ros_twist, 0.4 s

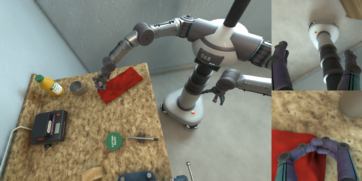R 522 -421 933, 64 -20 -74, -14 -98 14, 0, tips 0 -5 85, 8 -2 85, -8 4 86. L 224 109 921, 0 0 -100, 0 -100 0, 83, tips 0 50 96, 8 -49 97, -8 -49 97. Camera 634 33 1569, -31 -37 -88, -60 79 -12

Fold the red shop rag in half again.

right_twist: {linear: {x: -0.003, y: 0.006, z: -0.031}, angular: {x: 0.00, y: 0.00, z: 0.00}}
right_gripper: {position: 0.000}
right_thumb: {thumb_x: 0.000, thumb_y: 0.000, thumb_z: 0.000}
right_index: {index_x: 0.000, index_y: 0.000, index_z: 0.000}
right_middle: {middle_x: 0.000, middle_y: 0.000, middle_z: 0.000}
left_twist: {linear: {x: 0.000, y: 0.000, z: 0.000}, angular: {x: 0.00, y: 0.00, z: 0.00}}
left_gripper: {position: 0.083}
left_thumb: {thumb_x: 0.000, thumb_y: 0.000, thumb_z: 0.000}
left_index: {index_x: 0.000, index_y: 0.000, index_z: 0.000}
left_middle: {middle_x: 0.000, middle_y: 0.000, middle_z: 0.000}
